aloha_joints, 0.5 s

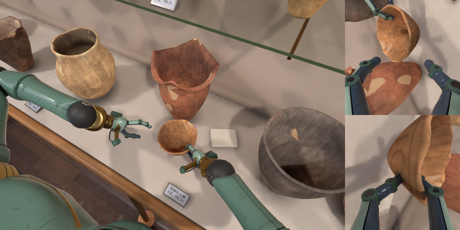R joints 115 64 -125 120 100 -20 -18, 420 -112 814, 36 67 -65, 32 57 76, 0, tips 0 -3 95, 0 7 96. L joints 109 54 -105 139 -131 39 -128, 379 20 877, 48 -64 -60, -36 48 -80, 51, tips 0 31 96, 0 -30 97. Torso joints 235. Camera 142 -245 1434, 48 32 -81, 52 -85 -3
[1.905, 0.948, -1.831, 2.418, -2.291, 0.689, -2.229, 0.61, 0.000, 0.031, 0.096, 0.000, -0.030, 0.097, 2.011, 1.118, -2.184, 2.098, 1.752, -0.344, -0.316, 0.00, 0.000, -0.003, 0.095, 0.000, 0.007, 0.096, 0.235]

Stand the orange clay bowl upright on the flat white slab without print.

[2.035, 1.121, -1.850, 2.520, -2.091, 0.676, -2.377, 0.62, 0.000, 0.031, 0.096, 0.000, -0.031, 0.097, 1.916, 1.230, -2.089, 2.182, 1.031, -0.415, 0.508, 0.00, 0.000, 0.018, 0.080, 0.000, -0.026, 0.066, 0.234]
